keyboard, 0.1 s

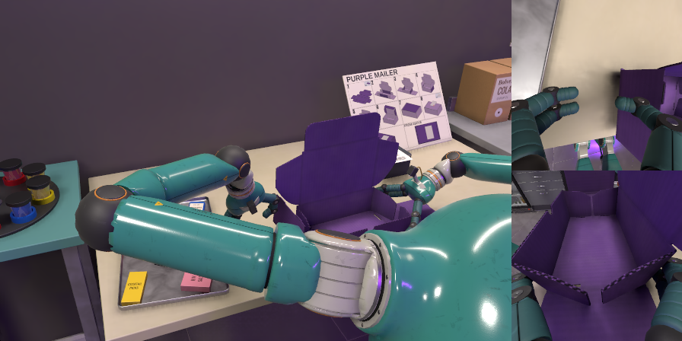R 341 676 987, -82 47 -32, -36 0 93, 126, tips 0 -92 134, 12 86 138, -12 84 139. L -5 618 870, 19 90 40, 87 -34 36, 46, tips 0 32 130, 12 -31 130, -12 -31 130. Base. Camera 713, 0 48 88, 100 1 0

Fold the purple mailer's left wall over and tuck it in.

L> a1 f17 w1 j2 x1
